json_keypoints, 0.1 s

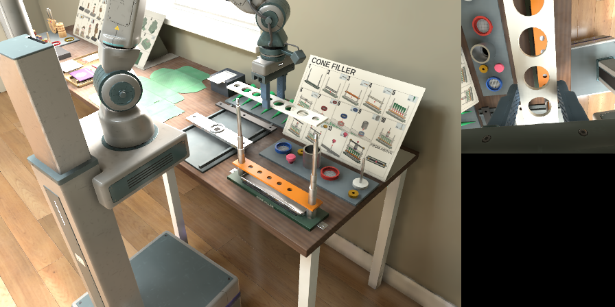R 299 -345 321, 0 0 -100, -99 11 0, 46. Base. Camera -469 -913 832, 59 57 -58, 66 -75 -7
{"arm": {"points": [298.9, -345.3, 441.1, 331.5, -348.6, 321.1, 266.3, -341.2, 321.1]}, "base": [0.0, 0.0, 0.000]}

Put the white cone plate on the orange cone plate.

{"arm": {"points": [283.4, -357.4, 434.7, 310.6, -360.4, 314.6, 255.5, -354.1, 314.8]}}
